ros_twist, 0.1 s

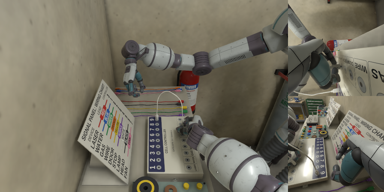R 772 -120 179, -41 22 -89, 45 89 1, 8, tips 24 38 133, 26 79 135, 9 54 92. L 563 -12 62, 56 -61 -56, 68 72 -9, 1, tips 23 -43 133, 27 -72 136, 8 -56 78. Base. Camera 703 747 761, 5 -83 -56, -100 -4 -3

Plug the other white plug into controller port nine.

right_twist: {linear: {x: 0.000, y: 0.000, z: 0.000}, angular: {x: 0.00, y: 0.00, z: 0.00}}
right_gripper: {position: 0.008}
right_thumb: {thumb_x: 0.000, thumb_y: 0.000, thumb_z: 0.000}
right_index: {index_x: 0.000, index_y: 0.000, index_z: 0.000}
right_middle: {middle_x: 0.000, middle_y: 0.000, middle_z: 0.000}
left_twist: {linear: {x: 0.004, y: -0.010, z: -0.019}, angular: {x: 0.00, y: 0.00, z: 0.00}}
left_gripper: {position: 0.001}
left_thumb: {thumb_x: 0.000, thumb_y: 0.000, thumb_z: 0.000}
left_index: {index_x: 0.000, index_y: 0.000, index_z: 0.000}
left_middle: {middle_x: 0.000, middle_y: 0.000, middle_z: 0.000}
cmd_vel: {linear: {x: 0.000, y: 0.000}, angular: {z: 0.00}}
